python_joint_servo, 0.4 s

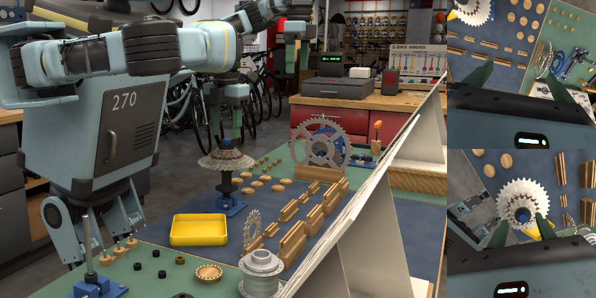R joints 111 10 -91 107 -83 88 19, 350 30 209, 0 0 -100, 98 -20 0, 56. L joints 133 44 -98 96 112 -100 53, 464 238 358, 0 0 -100, 0 100 0, 110. Torso joints 490. Camera 833 -931 451, -44 86 -26, 89 45 0
right.servo_j([1.945, 0.168, -1.588, 1.864, -1.449, 1.541, 0.325])
right.gripper.move(0.056)
left.servo_j([2.315, 0.761, -1.705, 1.671, 1.949, -1.743, 0.919])
left.gripper.move(0.110)
torso.move(0.490)

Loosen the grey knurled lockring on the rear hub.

right.servo_j([1.957, 0.169, -1.615, 1.868, -1.442, 1.514, 0.639])
right.gripper.move(0.053)
left.servo_j([2.311, 0.760, -1.707, 1.671, 1.948, -1.742, 0.918])
